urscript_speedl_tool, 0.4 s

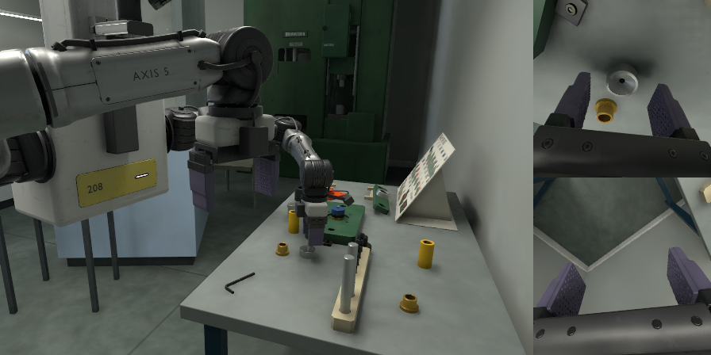R -39 150 483, 0 100 0, 75 0 66, 94. L 131 409 932, 0 100 1, 9 1 -100, 66. Base. Camera 1288, 0 26 97, 100 -1 0

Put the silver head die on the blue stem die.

speedl(in_tool([0.000, 0.000, 0.000, 0.00, 0.00, 0.00]), a=5) # right
rq_move(0) # right
speedl(in_tool([-0.005, 0.007, 0.015, 0.00, 0.00, 0.00]), a=5) # left
rq_move(75) # left
set_base([0.000, 0.000, 0.000])
